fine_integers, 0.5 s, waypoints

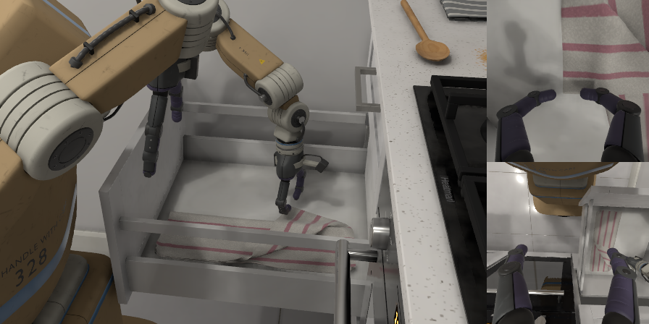R 327 44 834, -12 0 -99, 0 100 0, 126, tips 0 -74 146, 0 74 147. L 499 410 453, 8 -3 -100, -31 -95 0, 34, tips 0 26 130, 0 -25 131. Camera 542 -623 1245, -13 83 -55, 99 15 0
32709,4385,83399,13,-30239,2,12610,0,-7438,14612,0,7362,14674,49855,41023,45284,30843,-4888,1331,3419,0,2593,13035,0,-2486,13067

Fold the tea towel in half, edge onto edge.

32697,4380,83389,11,-30236,6,12610,0,-7436,14613,0,7360,14675,49908,41052,43902,30845,-4861,1380,3440,0,2537,13010,0,-2451,13048
